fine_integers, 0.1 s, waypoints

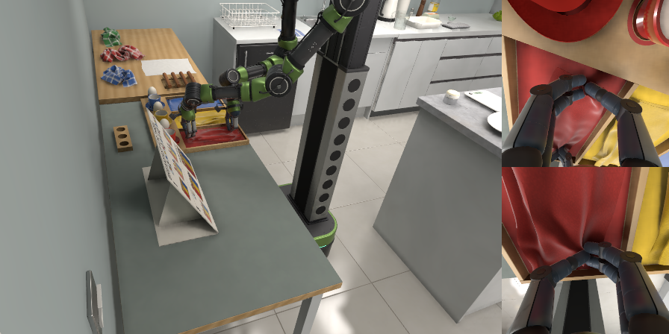R 358 -73 822, 0 -2 -100, 1 -100 2, 0, tips 0 -2 138, 12 7 142, -12 6 142. L 566 -75 822, -1 3 -100, 24 -97 -3, 0, tips 0 8 142, 12 -7 144, -12 -6 144. Base. Camera 875 1280 1685, -34 -73 -60, -93 37 8
35801,-7349,82245,31179,94,-48,0,0,-232,13822,1151,652,14216,-1151,641,14249,56584,-7480,82240,-30863,-3767,103,0,0,804,14198,1151,-746,14414,-1152,-585,14353,0,0,0

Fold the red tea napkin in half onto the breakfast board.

35763,-6903,82245,31226,94,-113,45,0,426,13483,1151,-156,13969,-1151,-332,13907,56546,-7034,82040,-30836,-3737,125,0,0,170,14002,1152,-208,14254,-1151,-164,14254,-14,4,-6
